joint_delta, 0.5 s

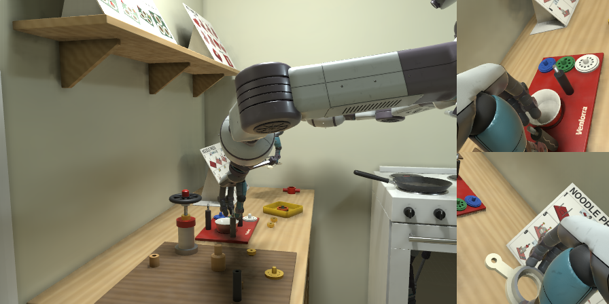R joints 79 67 -62 66 103 -59 -43, 762 -620 205, 0 0 -100, 84 54 -1, 54, tips 22 20 153, 33 92 155, 8 96 155. L joints 100 26 -107 94 53 -43 50, 731 -78 100, 0 0 -100, -80 60 0, 36, tips 22 -30 153, 34 -86 155, 9 -86 155. Torso joints 523. Base. Camera 281 1089 457, 37 -92 -12, -93 -37 -1

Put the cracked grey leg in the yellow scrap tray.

R500500500500500500500486t500517498i499491499m501489498 L494497491493489510508499t500499500i500500500m500501500 B500500500
